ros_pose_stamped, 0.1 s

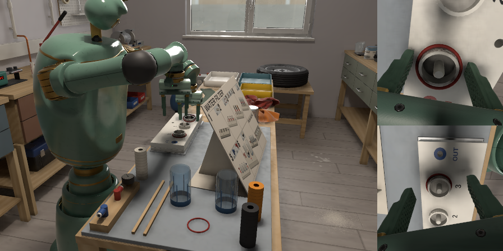R 403 -21 164, 0 0 -100, -97 -25 0, 68. L 403 201 66, 0 0 -100, -100 0 0, 68. Base. Camera 708 -1091 539, -22 91 -36, 97 23 0
right_pose: {position: {x: 0.4031, y: -0.0208, z: 0.1642}, orientation: {x: 0.792, y: -0.611, z: 0.001, w: 0.001}}
right_gripper: {position: 0.0684}
left_pose: {position: {x: 0.4026, y: 0.2007, z: 0.0662}, orientation: {x: -0.706, y: 0.709, z: 0.001, w: 0.001}}
left_gripper: {position: 0.0675}
base: {forward: 0.0000, left: 0.0000, turn_left: 0.000}

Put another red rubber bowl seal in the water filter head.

right_pose: {position: {x: 0.4032, y: -0.0208, z: 0.1640}, orientation: {x: 0.791, y: -0.611, z: 0.002, w: 0.000}}
right_gripper: {position: 0.0678}
left_pose: {position: {x: 0.4026, y: 0.2029, z: 0.0727}, orientation: {x: -0.706, y: 0.709, z: 0.001, w: 0.001}}
